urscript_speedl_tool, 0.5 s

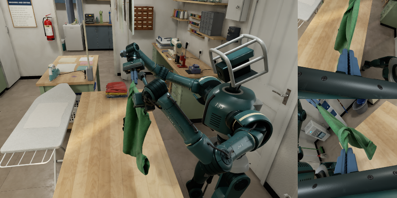R -65 413 998, 10 66 -75, -92 34 18, 2. L -14 411 746, -21 67 71, 96 0 28, 2. Base. Camera 1790, 1 46 89, 100 -2 0

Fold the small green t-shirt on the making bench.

speedl(in_tool([0.002, -0.002, 0.001, 0.03, 0.06, 0.67]), a=5) # right
rq_move(255) # right
speedl(in_tool([0.000, 0.000, 0.000, 0.00, 0.00, 0.00]), a=5) # left
rq_move(255) # left
set_base([0.000, 0.000, 0.000])
